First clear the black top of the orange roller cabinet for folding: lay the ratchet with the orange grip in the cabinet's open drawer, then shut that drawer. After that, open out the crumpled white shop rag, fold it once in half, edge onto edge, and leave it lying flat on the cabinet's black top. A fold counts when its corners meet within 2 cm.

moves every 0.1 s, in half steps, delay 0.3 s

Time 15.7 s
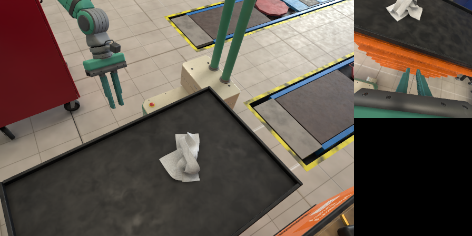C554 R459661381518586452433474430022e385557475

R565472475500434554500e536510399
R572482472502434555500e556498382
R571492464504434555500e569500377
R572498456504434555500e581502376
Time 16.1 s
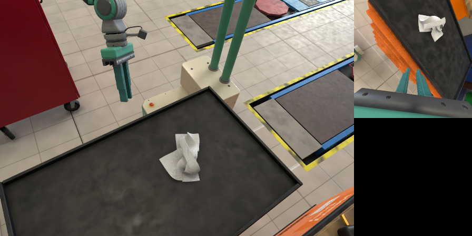C554 R472650377509588452489453412022e391554458

R574504452502434555500e591510378
R578508451502436555500e606496385
R584506449502436555500e611506394
R587506448502434555500e614508406
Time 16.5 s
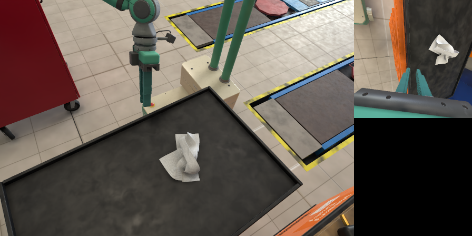C554 R487649369495589456551464422022e408555431

R584508451504434553500
R580504453502438549500
R559502463500454536500
R537502476499470524500e549506476
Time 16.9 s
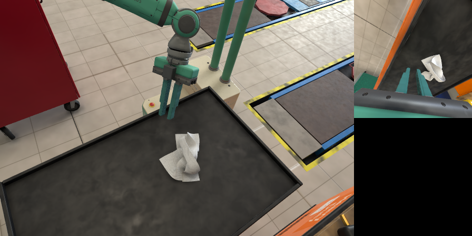C554 R505651358482586452590495457022e434555411

R517500490501486512500e519512488
hold
hold
hold
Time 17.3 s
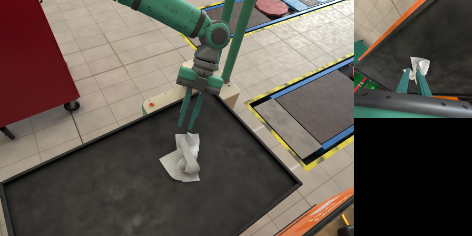C554 R517651351476581446597520487022e447555404

hold
hold
R498500500
hold
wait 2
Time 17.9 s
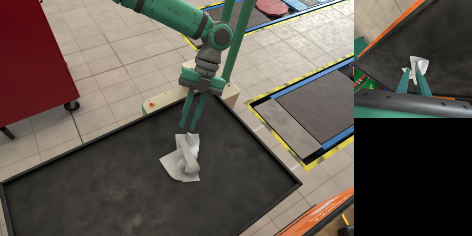C554 R517651351476581446597520487022e446555404

R495514495500496500500
R491528489500494500500
R488534482500496500500
R488532479
R490530479
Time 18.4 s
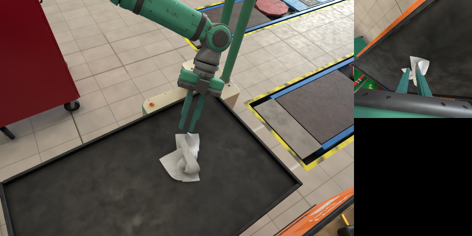C554 R516654350477581446597520489022e445557404

R494524483
R495514491
hold
R500500500
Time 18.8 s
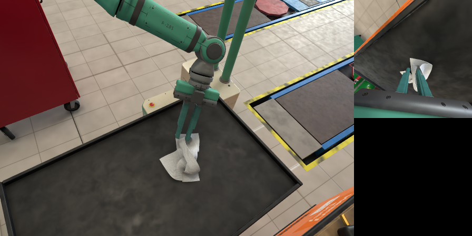C554 R514661345478581445597520490022e444562403

R500500500500500500495
hold
R500500500500500500495
hold
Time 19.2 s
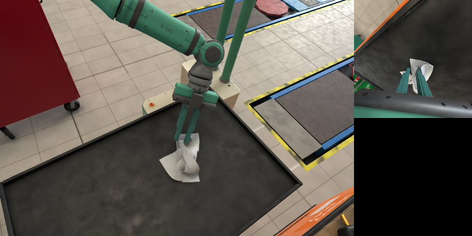C554 R514662345478581445597520490017e444562403

R500500500500500500497
hold
R500498500500500500497
hold
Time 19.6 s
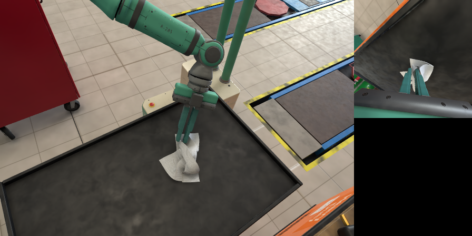C554 R513662345478581445597520490008e444562403

R500500500500500500497
hold
hold
R500500500500500500504
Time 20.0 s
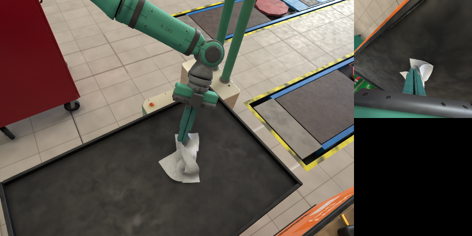C554 R513662345478581445597520490002e444562403

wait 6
R502498500
hold
hold
hold
R502490500501506494500
R504476502501514488500e491488507
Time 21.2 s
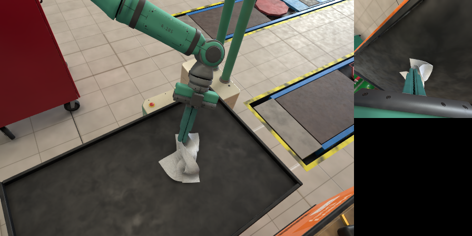C554 R514661345478581445597520490002e444562403

R505456507503526478500e484482512
R509440507503536470500e476484515
R511432507504542466500e474486517
R513428508504544464500e476488515
R517428506504544464500e478490514
